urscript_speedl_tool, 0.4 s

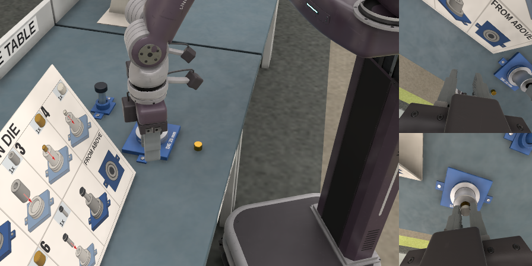R -94 676 910, 0 100 0, -25 0 97, 18. L -77 629 714, -1 100 0, -25 0 97, 32. Base. Camera 781, 2 64 77, 100 -3 0

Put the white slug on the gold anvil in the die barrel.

speedl(in_tool([-0.003, -0.002, 0.026, 0.00, 0.00, 0.00]), a=5) # right
rq_move(213) # right
speedl(in_tool([0.000, 0.000, 0.000, 0.00, 0.00, 0.00]), a=5) # left
rq_move(169) # left
set_base([0.000, 0.000, 0.000])
